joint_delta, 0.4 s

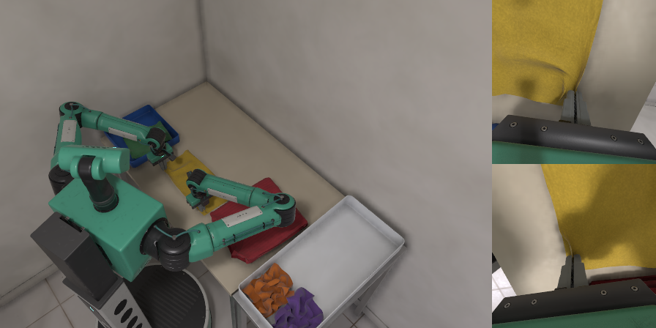R joints 82 33 -102 128 -105 81 25, 390 -87 20, 0 0 -100, 95 -31 0, 2. L joints 80 49 -97 120 -103 81 145, 474 198 23, 1 0 -100, -95 30 -1, 2. Torso joints 602. Base. Camera -299 -758 1543, 52 33 -79, 54 -84 0

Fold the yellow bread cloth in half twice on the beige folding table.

R500501500500500500499499 L500501500501500502500498 B500500500
